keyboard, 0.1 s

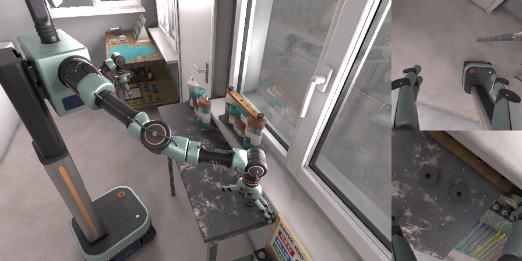R 183 762 500, 0 100 0, 80 0 -60, 126, tips 0 -102 126, 12 103 128, -12 101 129. L -477 775 1377, 0 100 0, 65 0 -76, 126, tips 0 75 145, 12 -74 147, -12 -74 147. Base. Camera 782, 0 62 78, 100 0 0

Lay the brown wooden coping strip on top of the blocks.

R> f2
